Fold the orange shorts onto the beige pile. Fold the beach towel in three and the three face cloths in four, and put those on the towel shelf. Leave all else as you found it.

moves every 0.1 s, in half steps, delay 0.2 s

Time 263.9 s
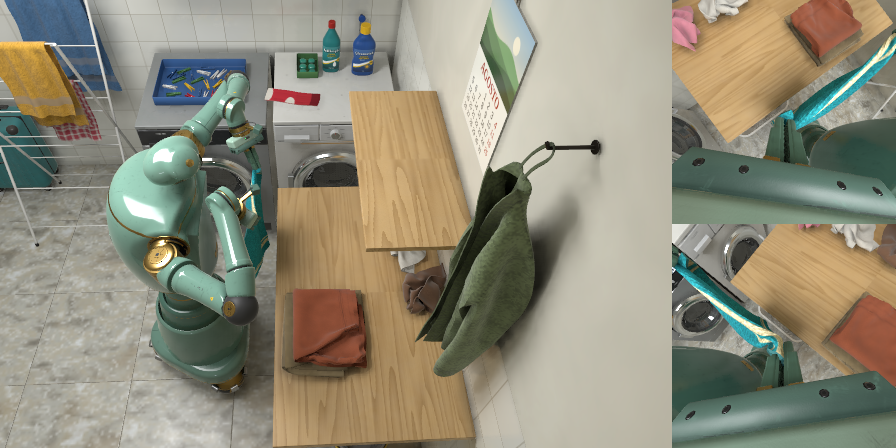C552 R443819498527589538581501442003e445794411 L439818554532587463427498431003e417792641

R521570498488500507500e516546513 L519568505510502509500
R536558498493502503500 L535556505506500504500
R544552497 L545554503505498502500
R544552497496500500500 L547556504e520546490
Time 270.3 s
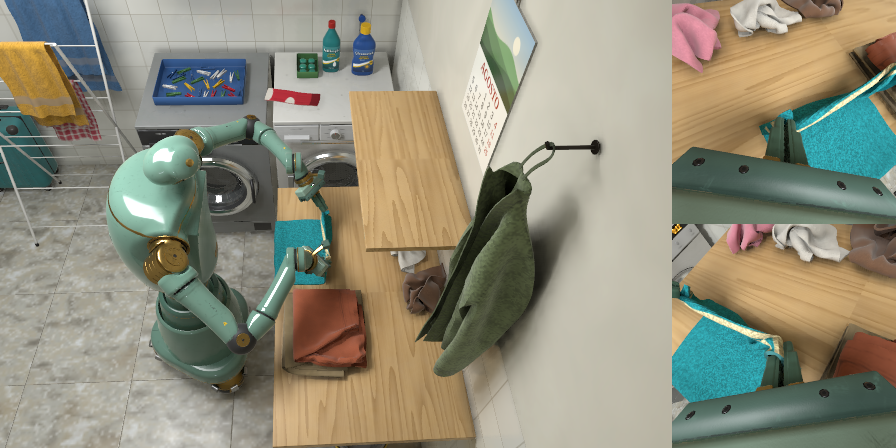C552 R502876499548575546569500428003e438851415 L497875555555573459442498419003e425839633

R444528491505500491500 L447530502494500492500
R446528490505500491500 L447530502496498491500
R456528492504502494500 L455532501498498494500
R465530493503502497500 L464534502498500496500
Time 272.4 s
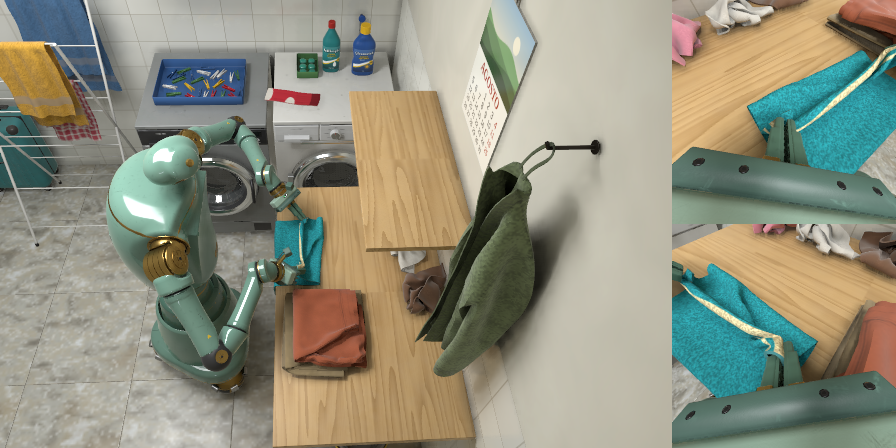C552 R482886498562565544572475436003e420862407 L478886554564563456432520430003e409846640

R512492493476488488500 L511492506525518488500
R514492492476488488500 L511492506525516488500
R514492492476488488500 L511492506525516488500
R514492492475488486500 L511492506525518488500
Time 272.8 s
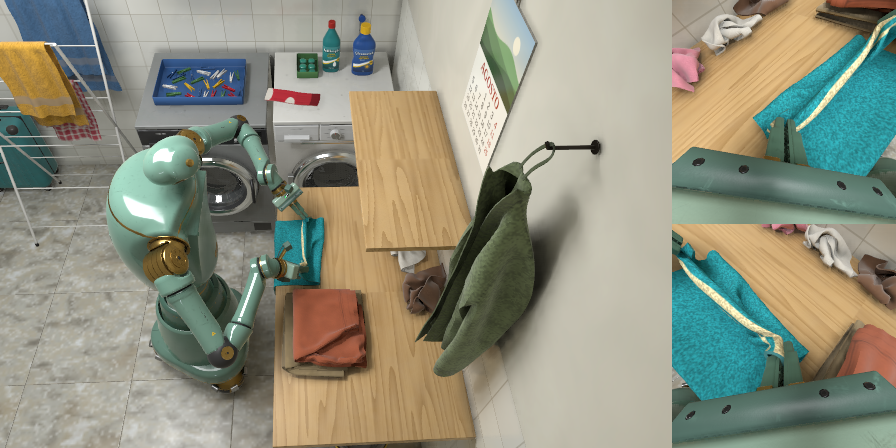C552 R485884497563566540576458450003e425860408 L481883555564564458425539446003e413844639

R514492492475488486500 L512492508525518488500
R515492494476486488500 L512492508526516489500
R514492492476486488500 L512494508526518489500
R513496490476486488500 L510496509525518488500e512482502
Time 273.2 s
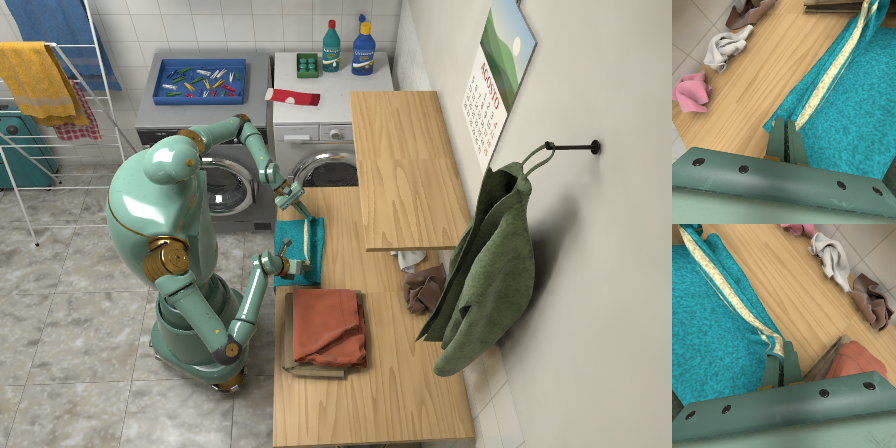C552 R488883497566566536575444465003e429857410 L484881555564565460423553463003e416842639

R514496492474484489500 L510498509525518488500
R516496491475484491500 L513498510525518488500
R516496491475486491500 L513498510526518489500
R516498491476486488500 L512496508526516489500
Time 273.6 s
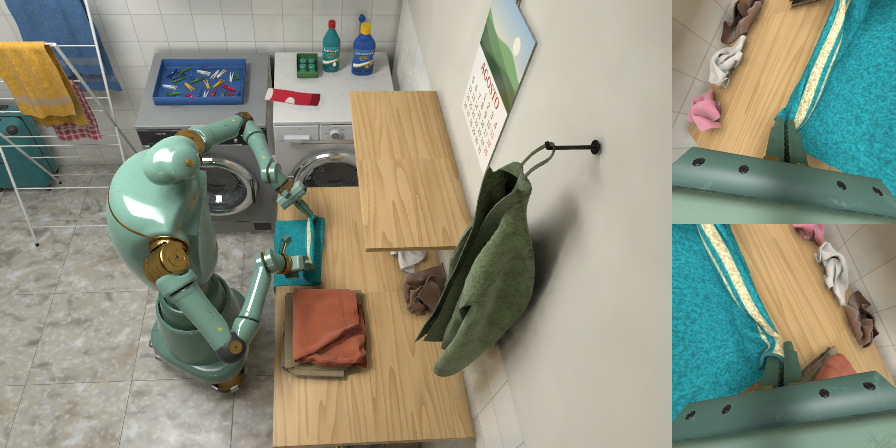C552 R491882497566567534574435482003e431856410 L486880556564566461424562481003e418839638

R516498491476484488500 L512496508528516489500
R514498492477484490500 L512496508525518488500
R514498492477484490500 L512498508525518488500
R514498492477486490500 L512498508523516488500
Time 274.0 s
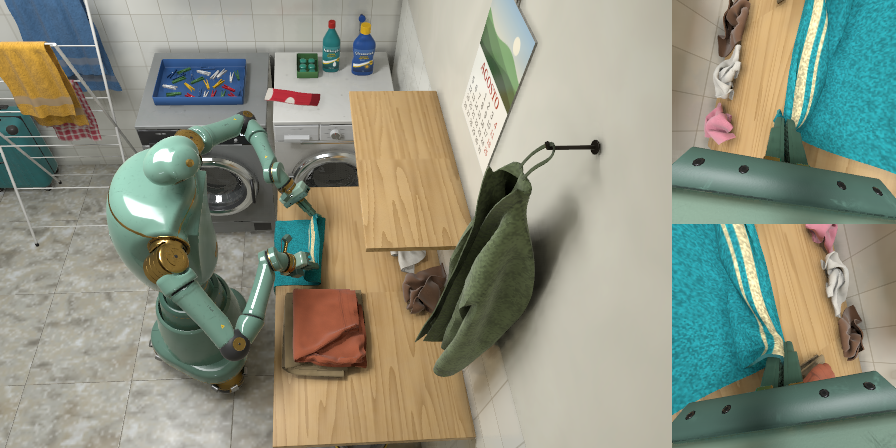C552 R495881496567567532569428504003e434852411 L489879557564567464429570505002e420837638

R508498492484492493500 L507498506517510493500
hold
R500500494 L500502504
hold
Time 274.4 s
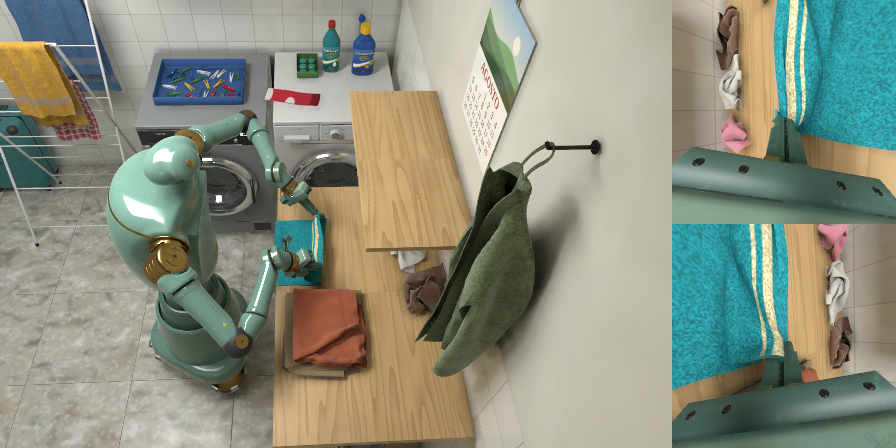C552 R497880496568567530565426518003e436851411 L491878557565567465435573520002e421836637

hold
R538492493497516499500 L514492507
R572484492497530499500 L526482506
R573490494496524500500 L525486507
R553502491 L514496507
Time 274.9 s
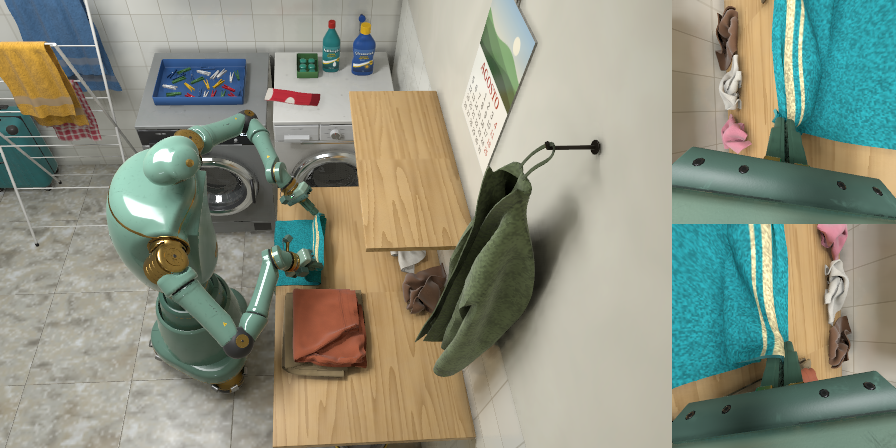C552 R500880496569566528565426515003e437851413 L492877557565568465435573520002e422835637

R541510490497504499500 L507498506
R535510490499504498500 L505498507
R504506498500502496500 L494504502
R470502501501504493500 L480510499500500500500
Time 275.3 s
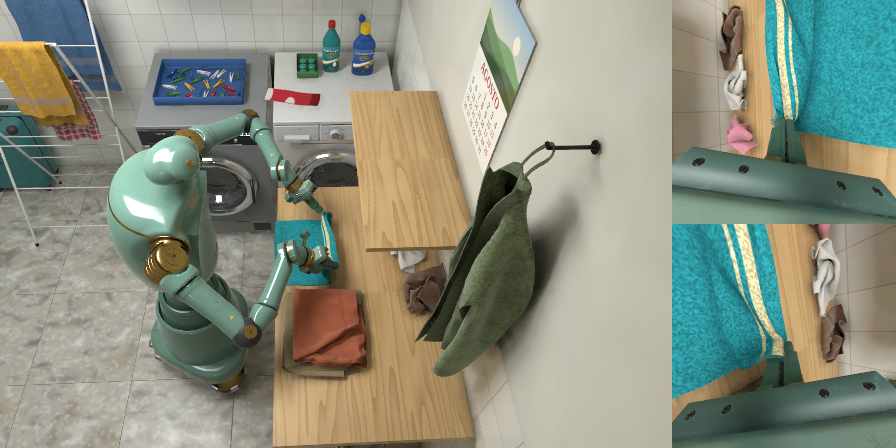C552 R512880495572567520567426510003e442850420 L496875558565568466435573521000e424834636

R454500499503506490500 L471512497
R454502497503504490500 L472512496
R461510499 L473518498498500496500
R467516498 L471524499497500493500
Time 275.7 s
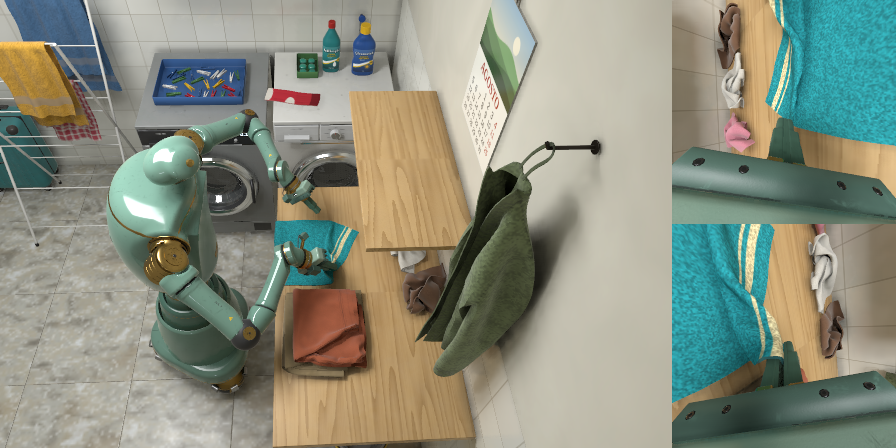C552 R508880495576563518563422507003e438854418 L492877558565568466435573521000e422836637

R469518498 L468524500495500489500
R471518497e487506490 L467522498495500489500
R471518497499502498500 L469522498494500492500
R473516498 L471522499494500492500
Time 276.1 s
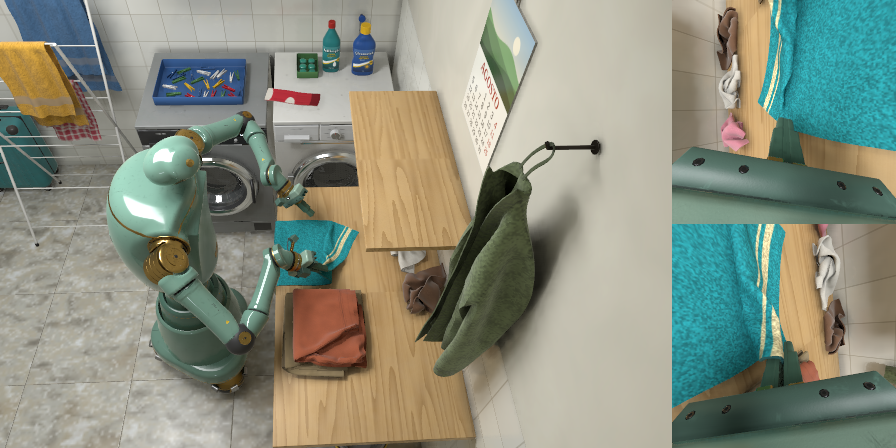C552 R502883494576562518562422506003e436856416 L487881558568564465438576519000e418839639

R482510499 L481514501
hold
hold
R500500500
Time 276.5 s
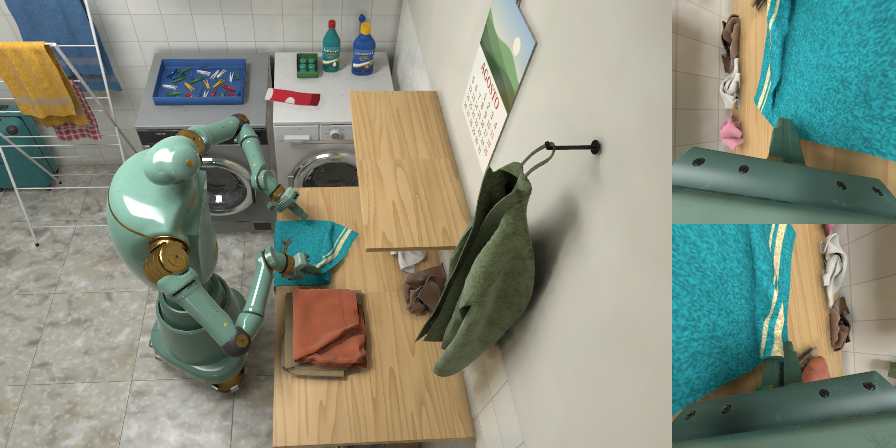C552 R496887494577561517561421506003e433858415 L482886558572559463443580517000e412843640

hold
hold
L511496495493488505507
L523492493487476510509
L527490493484472513500
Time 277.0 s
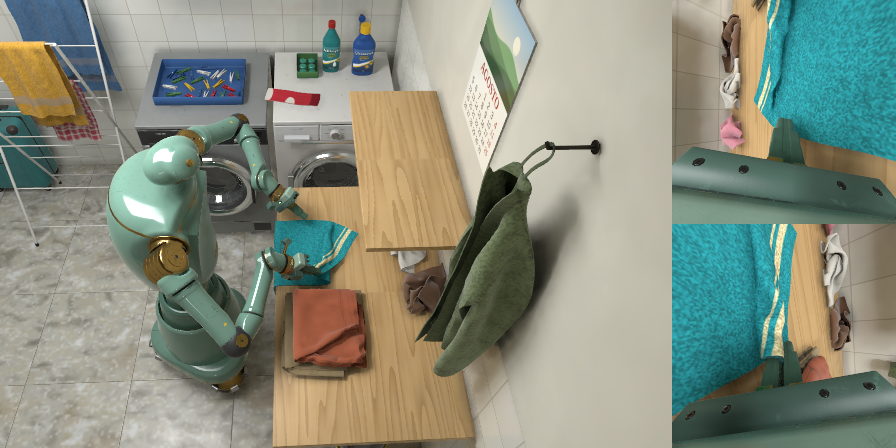C552 R496887494577562517562421506003e433858415 L482886558572559463443580517000e412843640

L528490495482470514503
L526490494482470514500
L526490494484470513503
L526490494484470513500e532506472
